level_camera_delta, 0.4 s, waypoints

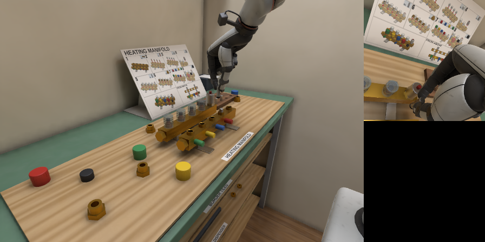R 128 171 690, 0 100 1, -45 -1 90, 0, tips 22 53 176, 23 82 178, 9 63 89, -14 60 80, -31 60 72. Base. Camera 321, -1 41 91, 100 2 0

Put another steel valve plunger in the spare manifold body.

R471510412499498500500t501514496i502487495m500499500r500500500l501500500 B500500500
